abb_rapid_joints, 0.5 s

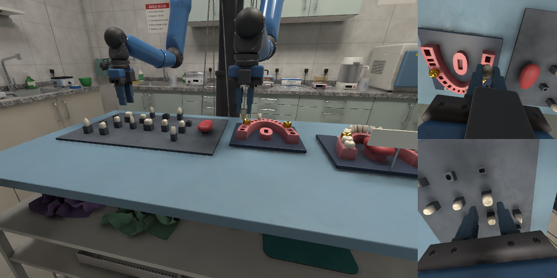R joints 17 11 97 0 -108 -107, 480 -334 996, 0 0 -100, -100 -1 0, 38. L joints -9 25 79 0 -105 5, 576 138 1011, 0 1 -100, -7 -100 -1, 20. Torso joints 842. Base. Camera 1162 164 1151, -90 -21 -38, -23 97 0
T_ROB_R: MoveAbsJ [16.5,10.8,97.1,0.1,-108.2,-106.9], vmax, fine, tool0;
T_ROB_R: g_MoveTo 37.6;
T_ROB_L: MoveAbsJ [-9.1,24.9,79.3,-0.4,-104.5,4.7], vmax, fine, tool0;
T_ROB_L: g_MoveTo 19.9;
Set_torso [842.2];
Set_base [0.0,0.0,0.0];

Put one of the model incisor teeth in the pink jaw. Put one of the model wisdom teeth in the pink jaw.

T_ROB_R: MoveAbsJ [16.4,10.8,97.1,0.0,-108.1,-106.7], vmax, fine, tool0;
T_ROB_L: MoveAbsJ [-9.1,24.2,77.2,-0.1,-101.4,4.8], vmax, fine, tool0;
T_ROB_L: g_MoveTo 0.0;
Set_base [-0.1,-0.1,0.0];
